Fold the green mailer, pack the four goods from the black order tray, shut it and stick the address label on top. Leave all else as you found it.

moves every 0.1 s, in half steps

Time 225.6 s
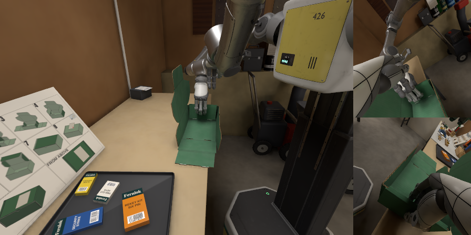C525 R530590460502600509480510402019t516536633i525571635m506572634r488569630e568509552 L538549423503598521489521403000t530396602i529345605m506434635r487439630e535461314

Rt503536483 L509552514500490500500m500514492r501514493
Rt503536483 L509552514500488500500m500514492r501513492
Rt503536483 L507552514500488502500m500513491r501513491
Rt503536483 L507552516502490502500m500512490r501512490
Rt503536482 L506550518502490500500m500511489r501511490
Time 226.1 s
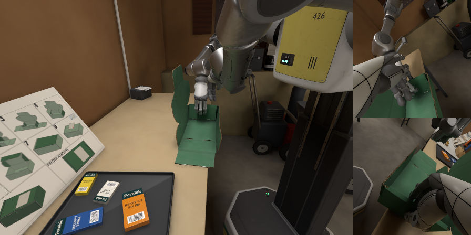C525 R530590460502600509480510402019t516536633i525571635m506572634r488569630e568509552 L540565428501598521500521402000t530396601i529345605m506459618r489464615e531480316

Rt503536483 L508550518500488500500m500510489r501508490
Rt503536483 L506552518500488502500m500507490r501505492
Rt503536482 L506554518502488502500m500504492r501503494
Rt503536483 L507552516502490500500m500502494r500502494
Rt503536483 L506544510500492500500m500501495r500501495
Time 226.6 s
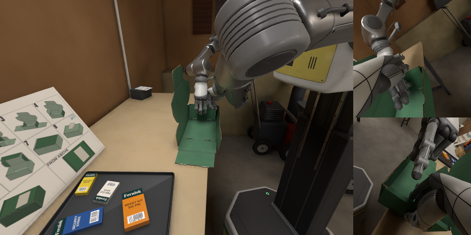C525 R530590460502600509480510402019t516536633i525571635m506572634r488569630e568509552 L541578433499598521510521403000t530396601i529345605m506468605r490471603e529500319

Rt503536482 L505536505500494500500m500500495r500500495
Rt503536482 L505526505500494502500m500500495r500500495
Rt503536483 L503516503m500499495r500500495
Rt503536482 Lm500499495r500500495
Rt503536483r500496499 Lm500499495r500500495
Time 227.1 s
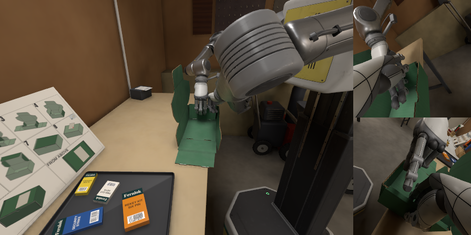C525 R530590460502600509480510402019t516536633i525571635m506572634r488569630e568509552 L542585434498598520514520403000t530396601i529345605m506467595r490471594e530508320

Rt503536483 L502498498m500499495r500499495
Rt504536483 Lm500499495r500499495
Rt504536483 L503502497m500499495r500499495
Rt504536483 L501508494m500498495r500499495
Rt504536483i497482494 L502512492m500498496r500499495
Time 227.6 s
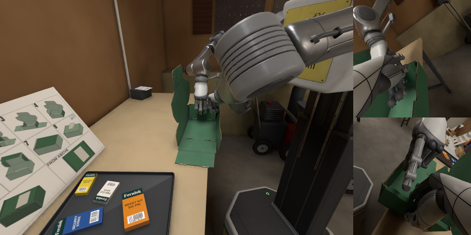C525 R530590460502600509480510402019t516536633i525571635m506572634r488569630e568509552 L542586434498598520514520403000t530396601i529345605m506465587r490470585e530509320

Rt504536483 L502516492m500498496r500498496
Rt504536483m500493499 L501516494m500498496r499498496
Rt504536482 L500514498r499498496
Rt504536482 L500512500r500498496
Rt504536483 L500510498r500499497
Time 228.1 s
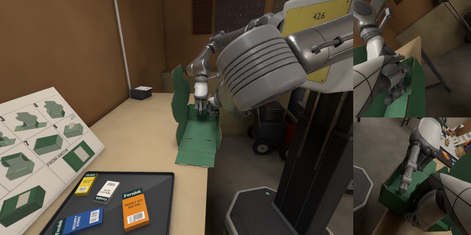C525 R531590460502600509480510402019t516536633i524571635m506572634r488569630e568509552 L542590433498598520513520403000t530396601i529345605m506463582r490466578e531513319

Rt503536483
Rt503536483
Rt503536483
Rt503536483
Rt503536483
Rt503536483m500492498 L502502498
Rt503536483 L502506498
Rt503536483 L500508500
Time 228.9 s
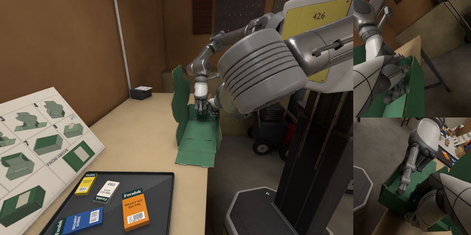C525 R531590460502600509480510402019t516536633i524571635m507572634r488569630e568509552 L542591433498598520514520403000t530396601i529345605m506463582r490466577e532514319

Rt503536483i499483494 L500508500
Rt503536483 L502510498
Rt503536483 L500510498500500500500
Rt503536483
Rt503536483
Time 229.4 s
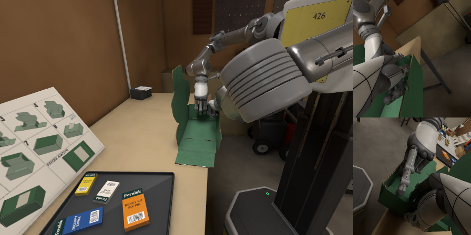C525 R530590460502600510480510402019t516536633i525570634m507572634r488569630e568509552 L542593433498598522513522403000t530396601i529343602m506463582r490466577e533517318

Rt503536483 L502506500
Rt503536483 L502508500
Rt503536483
Rt503536483 L500506498
Rt503536483
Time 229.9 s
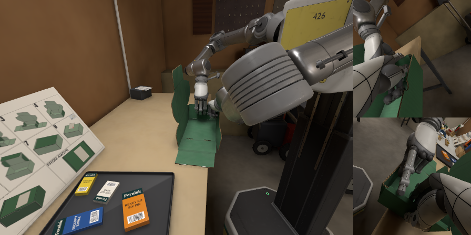C525 R530590460502600510480510402019t516536633i525570634m507572634r488569630e568509552 L542593433498597523513523404000t530396601i529342600m506463582r490466577e533518317

Rt503536483
Rt503536483
Rt503536483 L502502500494500499500
Rt503536483 L502498500492500498500
Rt503536483 L502492500488500499500
Rt503536483 L500486498486502499500
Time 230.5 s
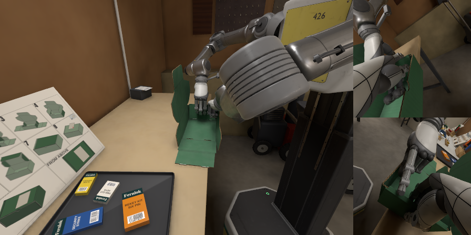C525 R530590460502600510480510402019t516536633i525570634m507572634r488569630e568509552 L542592433498598520513520403000t530396601i529342601m506463582r490466577e532515319

Rt503536483 L498484498486502499500
Rt503536483 L500484498486502499500
Rt503536483i498483495 L500484500484504498500
Rt503536483 L496484499484506500500
Rt503536483 L496486499484506500500
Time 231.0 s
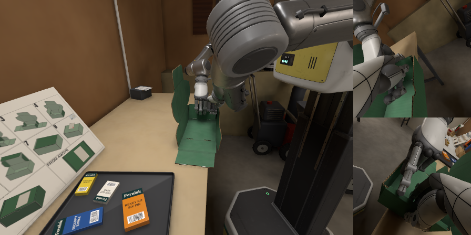C525 R530590460502600510480510402019t516536633i525571635m507572634r488569630e568509552 L541588432500600508510508401000t530396601i529344604m506463582r490466577e527498328

Rt503536483 L496488499484506498500
Rt503536483 L496490499488504497500
Rt503536483 L500498500492502500500
Rt503536483 L500502498494500501500
Rt503536483
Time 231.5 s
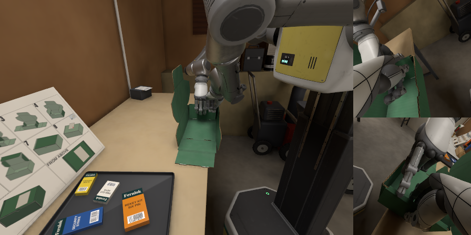C525 R530590460502600510480510402019t516536633i525571635m507572634r488569630e568509552 L541586432501600499507499400000t530396601i529343602m506463582r490466577e525487336

Rt503536483
Rt503536483
Rt503536483
Rt503536483 L502504498
Rt503536483 L502506498
Rt503536483 L502506498
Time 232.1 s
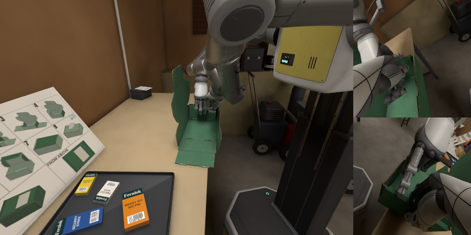C525 R530590460502600510480510402019t516536633i525571635m507572634r488569630e568509552 L541587432501600499507499400000t530396601i529342601m506463582r490466577e525487336

Rt503536483 L500506500
Rt503536483 L500506500
Rt503536483 L502508498
Rt503536483
Rt503536483 L500506498
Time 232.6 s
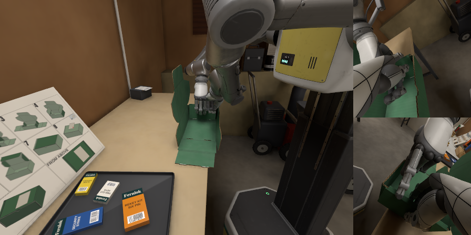C525 R530590460502600510480510402019t516536633i525571635m507572634r488569630e568509552 L541588432501600500507500400000t530396601i529341600m506463582r490466577e525489336

Rt503536483 L500506498
Rt503536483 L503508497
Rt503536483 L503508497
Rt503536483
Rt503536483 L500508498
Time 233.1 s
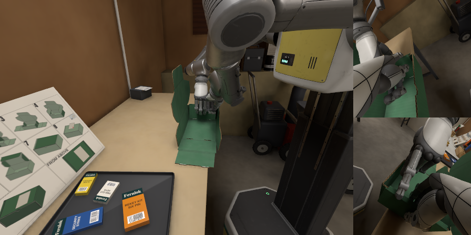C525 R530590460502600510480510402019t516536633i525571635m507572634r488569630e568509552 L541588432501600500507500400000t530396601i530340598m506463582r490466577e525490336

Rt503536483
Rt503536483 L502508498
Rt503536483
Rt503536483
Rt503536483 L501506496
Rt503536483
Rt503536483
Rt503536483
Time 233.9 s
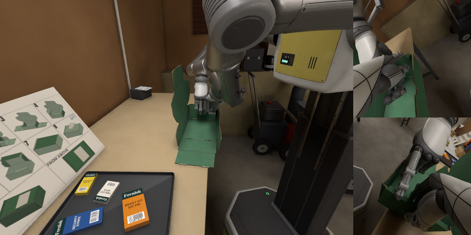C525 R530590460502600510480510402019t516536633i525571635m507572634r488569630e568509552 L541589432501600500507500400000t530396601i530339597m506463582r490466577e525491335

Rt503536483 L501508496
Rt503536483 L501510494
Rt503536483 L501510494
Rt503536483 L502510492
Rt503536483 L502512492
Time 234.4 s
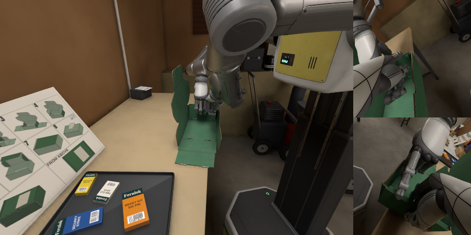C525 R530590460502600510480510402019t516536633i525571635m507572634r488569630e568509552 L541590432501600501507501400000t530396601i530337594m506463582r490466577e526492334

Rt503536483 L502512490
Rt503536483 L500510490
Rt503536483 L500510490
Rt503536483 L500512490
Rt503536483 L500512490
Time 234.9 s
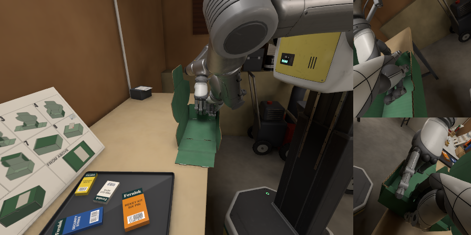C525 R530590460502600509480510402019t516536633i525571635m507572634r488569630e568509552 L541591431501600501507501400000t530396601i530335590m506463582r490466577e526493333

Rt503536482 L501512488
Rt503536482 L501512488
Rt503536483 L500512490
Rt503535483 L500512492
Rt503535483 L502512492
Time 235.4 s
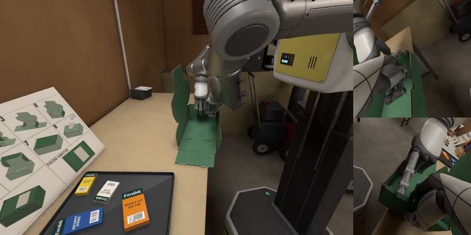C525 R530590460502600509480510402019t516536633i525571635m507572634r488569630e568509552 L541591430501600501507501400000t530396601i530334587m506463582r490466577e526493333

Rt503535483 L502514492
Rt503535483m499492497
Rt503535483
Rt503535483
Rt503535483
Rt503535483
R502508500t502529488i499487496m500494499r501497499 L500512492
R502506500t501522492i499491498m500496499r501498500 L500514492
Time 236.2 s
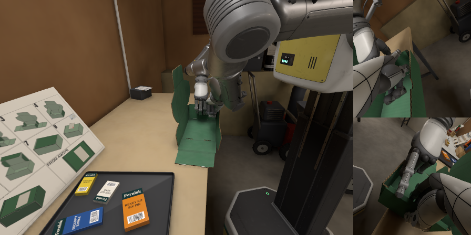C525 R531590460502600509480510402019t516536633i525571635m506572634r489569630e568509552 L541592430501600502507501400000t530396601i530333586m506463582r490466577e526495332

R502504500t500517494i499494498m500497499r500499500
R504502501t500514496i499495499m500498500r500499500 L502514492
R504500501t499512496i500496499m500499500r500499500 L502514492
Rt499510497i500497499r500499500
Rt499509498i500497500 L502514492
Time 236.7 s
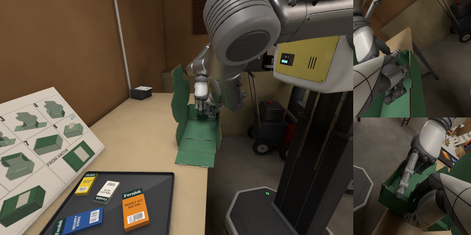C525 R531590460502599510480510402021t516536633i525573635m506573635r489571631e568509552 L540592430501600502507502400000t530396601i531333585m506463582r490466577e526495331

Rt499507498
Rt499507498m500499500
Rt499506498 L501514494
Rt499506498
Rt499506498
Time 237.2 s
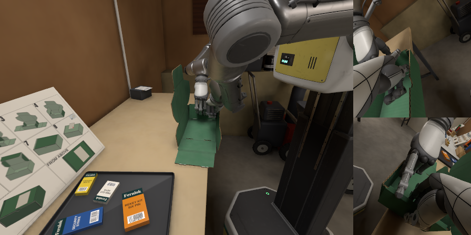C525 R531590460502599510480510402022t516535634i525573636m506574635r489571631e568509552 L541592430501600503507503400000t530396601i531332585m506463582r490466577e526496331

Rt499506498r500499500 L502516492490500500500
Rt499506498i500497499
Rt499506498
Rt499506498
Rt499505498 L501514494
R502500500t499503499i500498500m500499500r500499500
R502500498498500500500t500500501i500499500m500499500r500499500 L501516494
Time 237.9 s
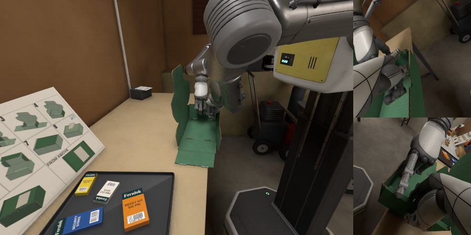C525 R531590460502599510480510403023t516535633i525574635m506574635r489571631e568509552 L541593430501600503507503400000t530396601i530332584m506463582r490466577e526497331

R501500496494502499500t500499500i500501500m500501500r500501500
R499498494494502501500
R499498494494500501500t500500499i500501500m500502500r500502500
R501498494496500501500t500500499i500502500m500502500
R501498494498500502500t500498500i500505500m500505500r500505500
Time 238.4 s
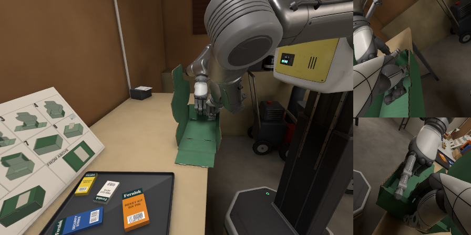C525 R530590459502600505480505402029t515530634i525576635m506576635r489573631e569509552 L540593430501600503507503400000t530396601i531332584m506463582r490466577e526497330

Ri500505500m500504500r500504500
Ri500504500
Rt500501499
Ri500499500 L501516494
Ri500498500
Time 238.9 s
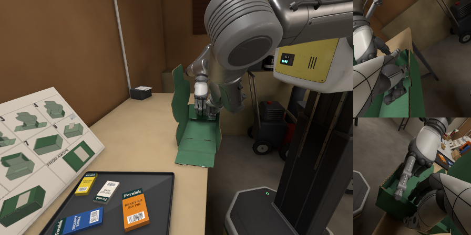C525 R530590459501600504480504402036t515528633i525581635m506580635r489577631e569509552 L540593430501600503507503400000t530396601i531332584m506463582r490466577e526497330

Ri500497500
Rt500502500 L501514496
Ri500498500 L501516496
Ri500498500 L501518494
Ri500497500 L501520494
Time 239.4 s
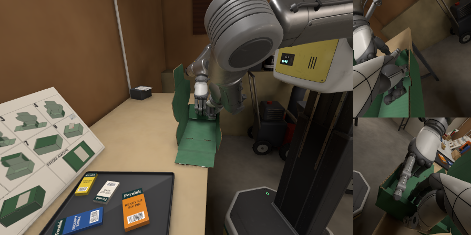C525 R530590459501600504480504402035t515528634i525579636m506580635r489577631e569509552 L540593430501600504506504400000t530396601i531332584m506463582r490466577e527498330

Rt500502500m500499500 L501520494
Rt500503500m500498500 L501520494
Ri499498499m500497500 L501520496
L501520496
L501522494
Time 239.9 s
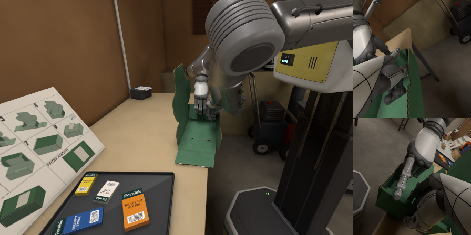C525 R530590458501600504480504402032t515529634i525577635m506578635r489577631e569509552 L541594430501600505506505400000t530396601i532331581m506463582r490466577e527500329

Rt501503499
Ri500499500m500499500 L501520496
L501520496
Rm500498500 L501522494
Ri501499500
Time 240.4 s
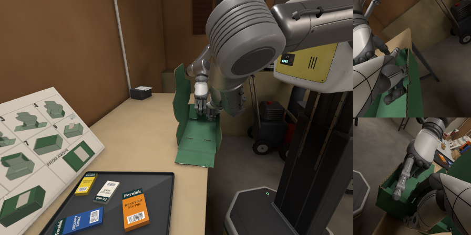C525 R530590459501600504480504402032t515529633i525577635m506577635r489577631e569509552 L541595430501600505506505400000t530396601i532330580m506463582r490466577e527501329

L501522494
Ri501500500m500499499
Ri500501500 L499522496
hold
hold
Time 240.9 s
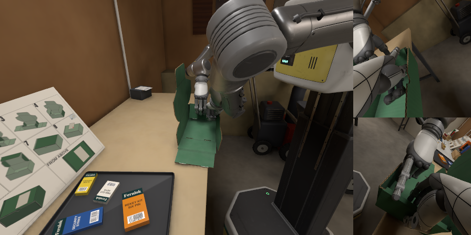C525 R530590459501600504480504402032t515529633i525577635m506577635r489577631e569509552 L541596430501600506506506400000t530396601i532330578m506463582r490466577e527502328

R502500502t500499500i499499500m500501500r500499500
R501500504t500498500i499496500r500495500
Ri500501500r500496500 L501522494
R502500502t500503500i500499500m500499500
R503502505t500506499i500497499m500498500 L499522496
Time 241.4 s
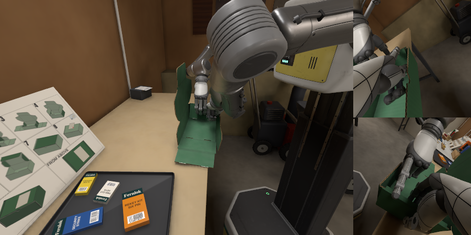C525 R530590459501600504480504402034t515527633i525577635m506578635r489575632e570509552 L541596430501600506506506400000t530396601i533330578m506463582r490466577e527502328

Rt500506499 L499522496
Rt500504500 L499524496
R502500502t500502500m500499500
R502502502t500503500i500497500m500498500
R502502502t500505499i499495500m500497500r500498499
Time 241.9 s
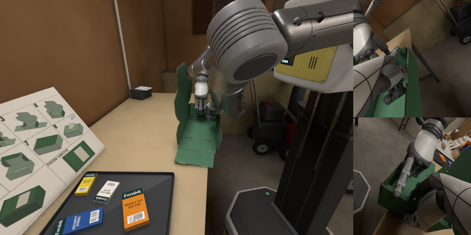C525 R531590460501600504480504402026t516534633i525576635m506576635r489575632e570508553 L541596430501600506506506400000t530396601i533330577m506463582r490466577e527503328

R502502502t500505499
Rt500505498i499495499m500497499 L501524494
R500502500t500505499i500495499m500497499r500499500
Rt499504499i500495499
Rt499504499
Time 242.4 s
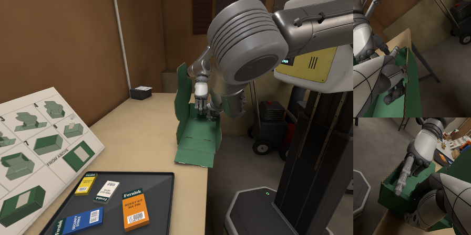C525 R531590460501600504480504402022t516536633i525574635m506574635r489573631e570508553 L541596430501600507506506400000t530396601i533329576m506463582r490466577e528503328

Rt499504499 L499524496
Rt499504499r500499500
Rt499504499
Rt499504499
Rt499504499
Rt499508498i499493499m500497500r500498500
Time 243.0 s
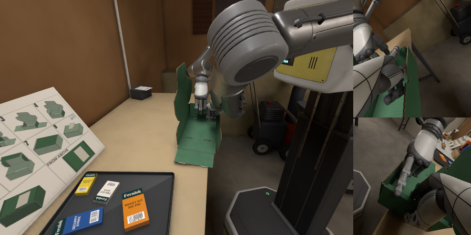C525 R531590460501600504480504402022t516536633i525573635m506574635r489573631e570508553 L541597430501600507506507400000t530396601i533329576m506463582r490466577e528504327

R502502500t500517495i499488497m500494499r500497499
R502504502t501518494m500494498 L499524494
R501504504t501519493i499488496m500493498r500497499
R502504502t500519493i499487496r500498500
R502504502t500518493i498486496m500493498
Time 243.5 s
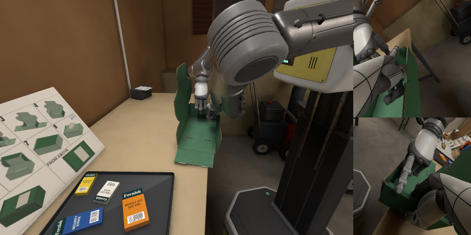C525 R531591461501600504480504402015t517540632i525571635m507571635r489571631e571508553 L541597430501600507506507400000t530396601i533329575m506463582r490466577e528504327

R502506502t500519493i498486496r500497500
Rt500519492i498485495m499492497r500496499
R502506500t500520492i499484495
Rt500521491m499492497r500496499
R502506500t500522491i498483494m500492497
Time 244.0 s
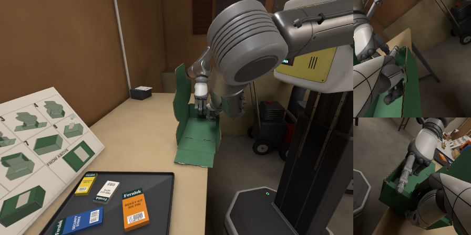C525 R531591461501600504480504402013t517541632i525570635m506570634r489570631e571508553 L541597430501600507506507400000t530396601i533329574m506463582r490466577e528504328

Rt500523490m500491497
Rt500524490i498482494r500496499
Rt500525489
Rt500526489i498481494m500491497r500495499
R504506501t500527488i497480493m500490497
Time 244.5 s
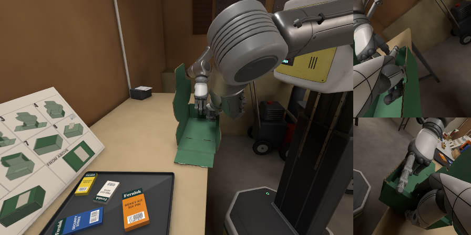C525 R531591461501600504480504402012t517541632i526569635m507570635r489569631e571508553 L541597430501600507506507400000t530396601i532329574m506463582r490466577e528504328

Rt500528487m499490496
Rt500528487i497480492m499490496r500495498
Rt500528487
Rt500528487
Rt500528487r500495499 L497524495482500500500
Rt500528487 L493524494480504500500
Rt500528487 L493524494480504500500
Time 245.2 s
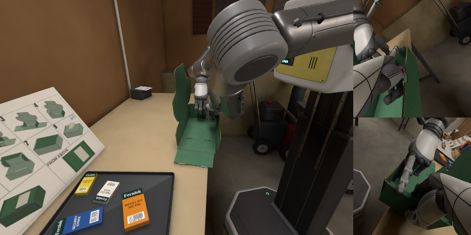C525 R531591462501600504480504402011t517541632i525569635m506569635r489569631e571508553 L540597430501600507505507400000t530396601i533329574m506463582r490466577e527503328

Rt500528487 L493526494480504500500
R500498498t499527487i497480492r500494498 L502498498500500500500
Rt499527487 L504498499
Rt499527488i497479492m500490496
R502500500t499527487 L503510497487498501500
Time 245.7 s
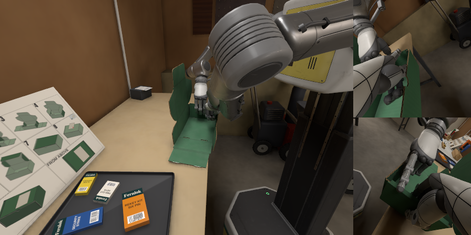C525 R531591461501600504480504402011t517542632i524569635m506569635r488567631e571508553 L539595430502599511502511401000t530396601i532333585m506463582r490466577e528505325

Rt499527487
Rt499527487 L501510496
Rt498527488 L499502496
Rt498527488 L497492497
Rt498527488 L496484499
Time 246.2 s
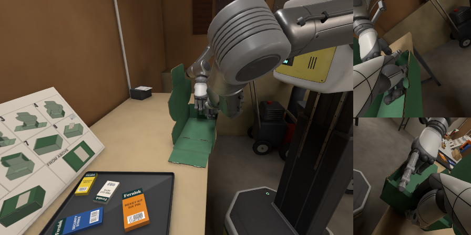C525 R530591461501600504480504402011t517542632i524569635m507569635r488567631e571508553 L539594430502599510503510401000t530396601i532334588m506463582r490466577e528502326

Rt498526487i499478492 L496482499
Rt498527487 L503504497502500500500
Rt497526487r501497499
R503498497t497526487i497478491
Rt497526487
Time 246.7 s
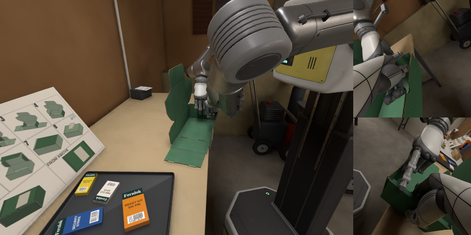C525 R530591461501600504479504402010t517542632i525569635m507568634r489566630e571508553 L539592431502599511502511401000t530396601i530338596m506463582r490466577e528502325

Rt497526488
Rt497526488 L500504498
Rt497525488 L502500500
Rt497526488 L501496504
Rt496526488 L501490506
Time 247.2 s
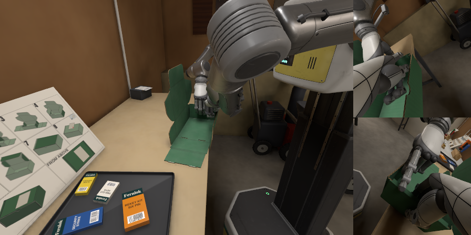C525 R530591461501600504479504402010t517542632i525569635m507568634r489566630e571508553 L539592432502599511503511401000t530396601i530340598m506463582r490466577e528501326

Rt496526488 L501486506
Rt496526488m499491496r500498500 L502484502
Rt496526488 L502482500
Rt496526488r500497499 L502478500
Rt496526487 L502478500
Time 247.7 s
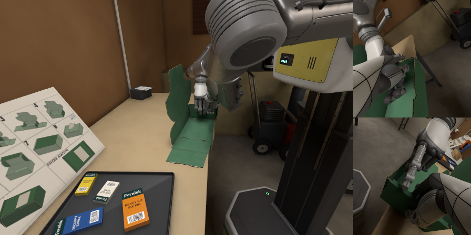C525 R530591462501600504479504402010t517542632i525569635m506568634r489566631e571508553 L539588433501599510503510401000t530396601i529345605m506463582r490466577e527496328

Rt496526487 L500486498
Rt496526487 L500492498
Rt496526487
Rt495526488
Rt495526488
Rt495526488 L502498498
R502498498t495526487 L502498500
